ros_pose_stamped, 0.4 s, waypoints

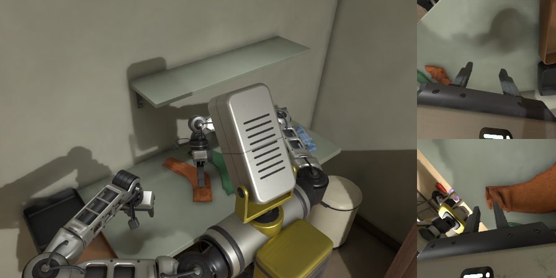R 379 -75 68, -41 28 -87, 72 -49 -50, 30. L 383 169 85, 24 -23 -94, 68 73 -1, 60. Base. Camera -303 468 917, 61 -52 -60, -65 -76 0
right_pose: {position: {x: 0.3786, y: -0.0752, z: 0.0683}, orientation: {x: -0.854, y: -0.451, z: 0.121, w: 0.227}}
right_gripper: {position: 0.0297}
left_pose: {position: {x: 0.3831, y: 0.1686, z: 0.0850}, orientation: {x: 0.358, y: 0.918, z: -0.065, w: 0.158}}
left_gripper: {position: 0.0599}
base: {forward: 0.0000, left: 0.0000, turn_left: 0.000}

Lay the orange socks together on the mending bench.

right_pose: {position: {x: 0.3472, y: -0.0549, z: 0.0710}, orientation: {x: -0.881, y: -0.468, z: 0.032, w: 0.058}}
right_gripper: {position: 0.0347}
left_pose: {position: {x: 0.3830, y: 0.1686, z: 0.0853}, orientation: {x: 0.358, y: 0.918, z: -0.065, w: 0.158}}
